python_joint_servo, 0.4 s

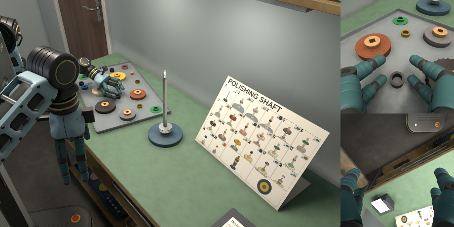R joints 49 81 -22 127 -77 115 135, 339 -332 353, 0 0 -100, 0 100 0, 112, tips 19 -66 131, 19 66 131, -19 66 131, -19 -66 131. L joints -19 30 25 84 97 -60 5, 437 412 38, 70 -51 -50, -58 -81 0, 36, tips 19 26 130, 19 -25 130, -19 -25 130, -19 26 130. Torso joints 743. Base. Camera 453 -816 812, 16 78 -60, 98 -20 0
right.servo_j([0.855, 1.422, -0.378, 2.221, -1.345, 2.011, 2.360])
right.gripper.move(0.112)
right.move_thumb(0.019, -0.066, 0.131)
right.move_index(0.019, 0.066, 0.131)
right.move_middle(-0.019, 0.066, 0.131)
right.move_ring(-0.019, -0.066, 0.131)
left.servo_j([-0.329, 0.526, 0.435, 1.464, 1.685, -1.039, 0.094])
left.gripper.move(0.036)
left.move_thumb(0.019, 0.026, 0.130)
left.move_index(0.019, -0.025, 0.130)
left.move_middle(-0.019, -0.025, 0.130)
left.move_ring(-0.019, 0.026, 0.130)
torso.move(0.743)
base.move(0.000, 0.000, 0.000)

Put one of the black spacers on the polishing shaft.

left.servo_j([-0.324, 0.523, 0.432, 1.452, 1.686, -1.040, 0.084])
left.gripper.move(0.039)
left.move_thumb(0.019, 0.027, 0.131)
left.move_index(0.019, -0.028, 0.131)
left.move_middle(-0.019, -0.027, 0.131)
left.move_ring(-0.019, 0.027, 0.131)
